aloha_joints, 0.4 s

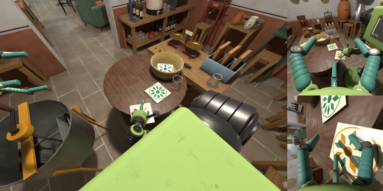R joints -19 10 -42 129 -62 -98 -74, 330 -206 40, 57 -61 -56, -82 -36 -44, 86. L joints 54 33 -23 90 -48 88 -26, 448 79 403, -29 -95 -9, -88 22 42, 102. Torso joints 830. Camera 106 -42 597, 44 -34 -83, -61 -79 0
[0.940, 0.578, -0.394, 1.568, -0.840, 1.529, -0.462, 1.00, -0.327, 0.182, -0.725, 2.254, -1.082, -1.712, -1.295, 0.85, 0.830]

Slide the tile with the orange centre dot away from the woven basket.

[0.940, 0.579, -0.393, 1.568, -0.838, 1.530, -0.462, 1.00, -0.339, 0.122, -0.698, 2.274, -1.120, -1.706, -1.396, 0.64, 0.830]
